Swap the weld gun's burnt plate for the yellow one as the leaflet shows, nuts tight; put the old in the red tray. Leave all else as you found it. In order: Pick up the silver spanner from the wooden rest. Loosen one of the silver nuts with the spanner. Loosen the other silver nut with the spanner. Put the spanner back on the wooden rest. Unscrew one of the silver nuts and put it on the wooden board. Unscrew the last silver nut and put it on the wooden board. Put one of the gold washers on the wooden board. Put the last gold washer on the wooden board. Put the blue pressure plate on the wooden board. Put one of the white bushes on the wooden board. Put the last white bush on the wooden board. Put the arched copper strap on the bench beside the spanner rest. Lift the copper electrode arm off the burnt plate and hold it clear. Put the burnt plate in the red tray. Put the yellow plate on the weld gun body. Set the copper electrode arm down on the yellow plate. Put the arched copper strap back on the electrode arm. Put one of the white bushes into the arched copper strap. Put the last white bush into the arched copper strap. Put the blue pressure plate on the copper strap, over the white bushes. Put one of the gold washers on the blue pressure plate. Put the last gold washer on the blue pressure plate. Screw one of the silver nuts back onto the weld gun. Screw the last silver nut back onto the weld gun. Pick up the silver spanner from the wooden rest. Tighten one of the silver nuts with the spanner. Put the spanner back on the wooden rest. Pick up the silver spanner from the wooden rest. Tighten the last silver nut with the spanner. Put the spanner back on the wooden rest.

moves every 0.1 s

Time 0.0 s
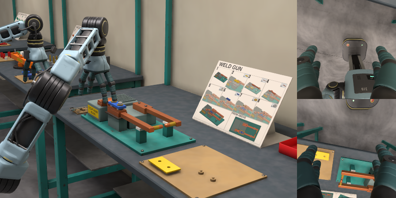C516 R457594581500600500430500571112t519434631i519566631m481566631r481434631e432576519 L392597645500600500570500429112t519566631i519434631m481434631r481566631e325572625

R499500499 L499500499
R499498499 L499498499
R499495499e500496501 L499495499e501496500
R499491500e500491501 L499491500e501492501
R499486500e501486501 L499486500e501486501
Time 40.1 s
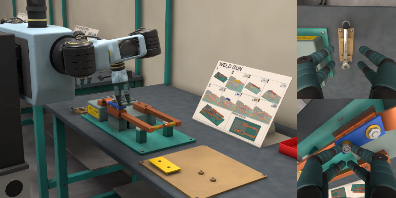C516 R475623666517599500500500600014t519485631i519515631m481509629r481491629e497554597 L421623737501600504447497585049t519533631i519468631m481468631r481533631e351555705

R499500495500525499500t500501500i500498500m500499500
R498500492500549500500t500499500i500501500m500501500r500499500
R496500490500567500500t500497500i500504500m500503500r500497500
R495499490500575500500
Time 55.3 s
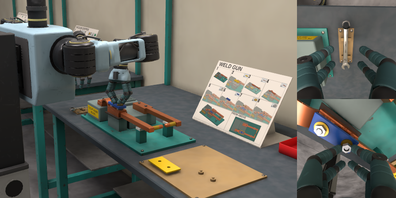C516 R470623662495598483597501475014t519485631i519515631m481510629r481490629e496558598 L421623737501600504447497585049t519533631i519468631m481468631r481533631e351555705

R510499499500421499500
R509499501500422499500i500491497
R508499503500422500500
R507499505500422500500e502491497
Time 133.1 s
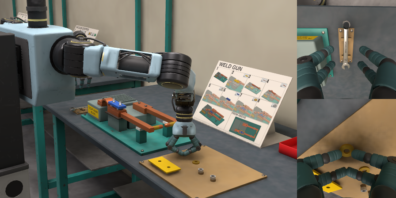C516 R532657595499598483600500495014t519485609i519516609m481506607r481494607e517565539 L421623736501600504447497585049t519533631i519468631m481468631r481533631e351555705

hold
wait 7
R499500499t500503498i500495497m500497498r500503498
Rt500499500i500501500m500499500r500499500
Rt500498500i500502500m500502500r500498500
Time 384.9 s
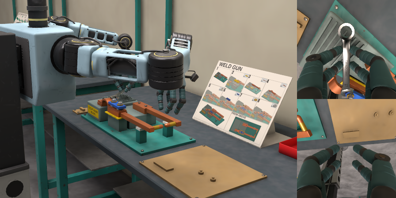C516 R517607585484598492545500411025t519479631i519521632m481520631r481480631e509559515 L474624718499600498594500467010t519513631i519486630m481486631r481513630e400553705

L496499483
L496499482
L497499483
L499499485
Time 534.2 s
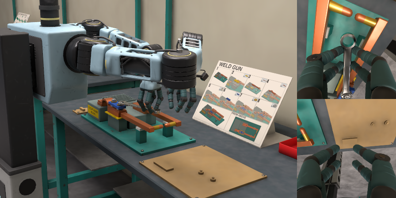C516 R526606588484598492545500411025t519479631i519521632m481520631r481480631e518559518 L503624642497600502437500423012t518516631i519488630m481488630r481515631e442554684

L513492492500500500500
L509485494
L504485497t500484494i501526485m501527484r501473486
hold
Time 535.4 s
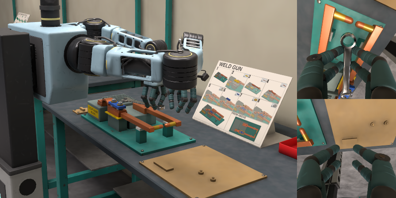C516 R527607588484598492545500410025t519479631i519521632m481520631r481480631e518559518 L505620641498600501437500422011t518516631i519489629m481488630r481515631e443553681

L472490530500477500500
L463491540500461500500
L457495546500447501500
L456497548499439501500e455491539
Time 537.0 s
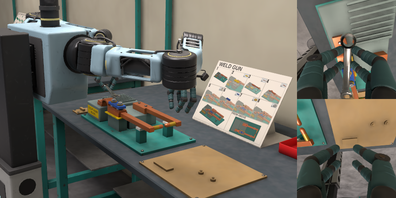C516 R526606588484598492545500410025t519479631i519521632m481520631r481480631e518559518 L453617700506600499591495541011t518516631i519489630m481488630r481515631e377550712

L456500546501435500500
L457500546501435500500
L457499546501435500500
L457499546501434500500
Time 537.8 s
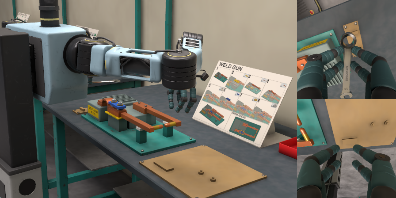C516 R526606588484598492545500410025t519479631i519521632m481520631r481480631e518559518 L426620731501600507469493595011t518516631i519489630m481488630r481515631e353557705

L475547526501463500500
L485558515501479501500
L493557506501491500500e512502508
L497549501e514501508
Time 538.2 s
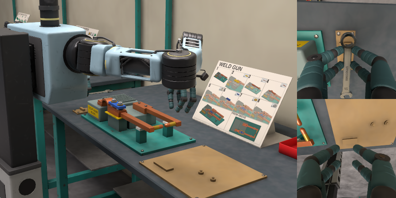C516 R526606588484598492545500410025t519479631i519521632m481520631r481480631e518559518 L421638737499600507446493584011t518516631i519489630m481488630r481515631e354559705

L498538499t500482492i500523488m500525487r500471483
L499528499
L499517499
hold
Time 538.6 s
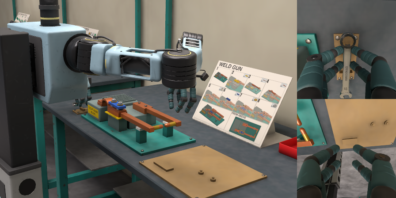C516 R526606588484598492545500410025t519479631i519521632m481520631r481480631e518559518 L421647736499600508446493584011t518515630i519488630m481487630r481514631e357559707

hold
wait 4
L500499498
L501499498
hold
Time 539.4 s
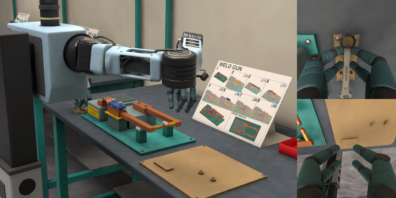C516 R526606588484598492545500410025t519479631i519521632m481520631r481480631e518559518 L421647736499600508446493584011t518515630i519488630m481487630r481514631e357559707

hold
hold
L499503499499500499500
L498508500498499498500
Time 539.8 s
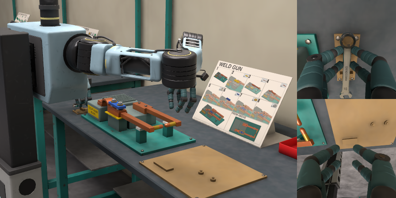C516 R526606588484598492545500410025t519479631i519521632m481520631r481480631e518559518 L421648736499600508446493584011t518515630i519488630m481487630r481514631e357559707

L498511500498499498500
L498510500t500487495i500519491m500521490r500478489
L499506499499500499500t500496498i500507497m500507497r500492497
Lt500501500i500499500m500499500r500501500
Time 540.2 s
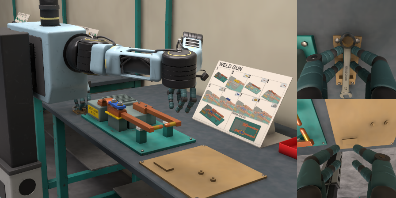C516 R526606588484598492545500410025t519479631i519521632m481520631r481480631e518559518 L421651736501600505445496584013t518516630i519487630m481486631r481515631e358560707

Lt500503500i500497500m500497500r500503500
L499499499t500505500i500495500m500495500r500505500
Lt500506500i500493500m500493500r500506500
Lt500504500i500493500
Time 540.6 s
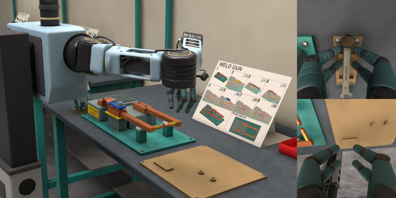C516 R526606588484598492545500410025t519479631i519521632m481520631r481480631e518559518 L421651736501600505445496584024t518522630i519481631m481480631r481520631e358560707

Li500496500
L500498499
L500492499
L500484499t501507500i500493500m500493500r500507500
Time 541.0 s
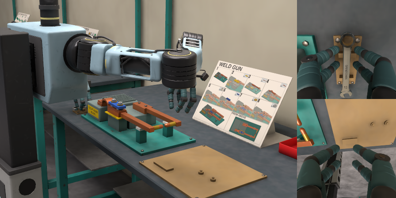C516 R526606588484598492545500410025t519479631i519521632m481520631r481480631e518559518 L421650736501600505445496584028t518523630i519478631m481478631r481522631e358560707

L499470499t501511501i500488501m500489500r500511500
L499458499
L499449499i500493500
L500446499
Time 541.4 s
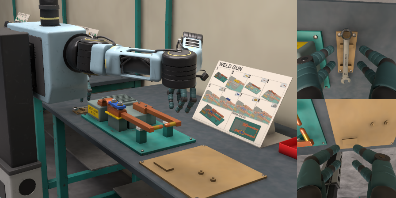C516 R526606588484598492545500410025t519479631i519521632m481520631r481480631e518559518 L421637736501600506445496584049t519533631i519467631m481468631r481532631e353559705

L500450499
L499458499
L499473499
hold
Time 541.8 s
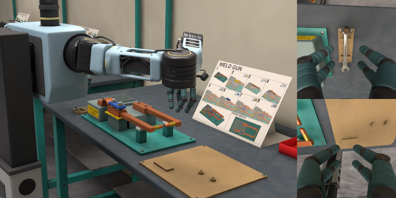C516 R526606588484598492545500410025t519479631i519521632m481520631r481480631e518559518 L421624736501600506445496584050t519533631i519467631m481467631r481533631e350558703

hold
hold
hold
L499499499
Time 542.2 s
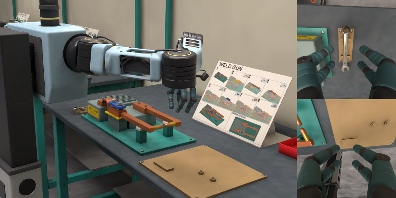C516 R526606588484598492545500410025t519479631i519521632m481520631r481480631e518559518 L421624736501600505445496584050t519533631i519467631m481467631r481533631e351558703

hold
hold
hold
hold
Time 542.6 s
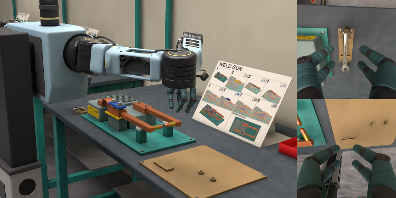C516 R526606588484598492545500410025t519479631i519521632m481520631r481480631e518559518 L421623736501600505445496584050t519533631i519467631m481467631r481533631e350558703

done
